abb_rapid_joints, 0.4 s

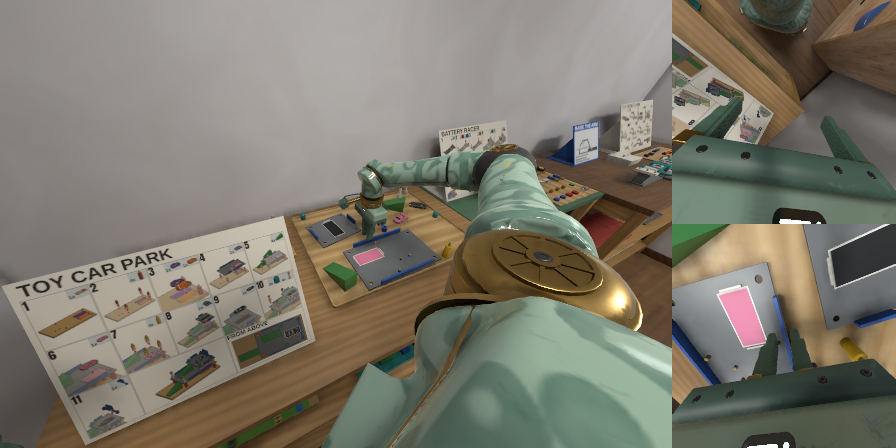R joints 94 88 -104 88 -113 82 -85, 388 -585 53, 0 0 -100, 88 -48 0, 18. L joints 125 40 -98 124 144 -105 115, 387 138 263, -1 -1 -100, -1 100 -1, 110. Torso joints 275. Base. Head -54 39. Camera 143 -70 542, 46 -63 -62, -81 -59 0
T_ROB_R: MoveAbsJ [93.6,88.4,-104.0,88.0,-113.2,82.5,-85.4], vmax, fine, tool0;
T_ROB_R: g_MoveTo 18.5;
T_ROB_L: MoveAbsJ [124.7,40.1,-97.6,123.6,143.5,-104.7,115.1], vmax, fine, tool0;
T_ROB_L: g_MoveTo 110.0;
Set_torso [275.4];
Set_base [0.0,0.0,0.0];
Set_head [-53.9,38.5];

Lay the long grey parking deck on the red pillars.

T_ROB_R: MoveAbsJ [90.6,86.7,-105.4,86.2,-110.6,76.8,-83.6], vmax, fine, tool0;
Set_base [0.2,0.1,0.0];
